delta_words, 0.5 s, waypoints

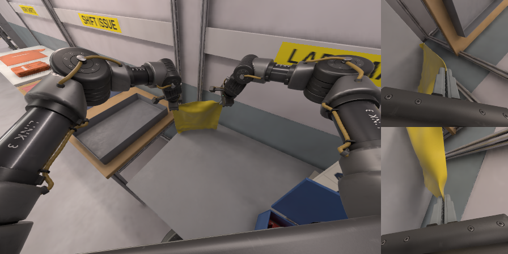R 181 444 615, -5 84 54, -8 -54 83, 3. L -91 447 586, -5 84 54, -8 -54 84, 2. Base. Head -6 47. Camera 1547, 0 73 68, 100 0 0

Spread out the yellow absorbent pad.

R right 17 down 88 near 130 tipnear 12 tipright 1 open 2 L right 8 down 84 near 129 tipnear 12 tipright 1 close 2 B500500500
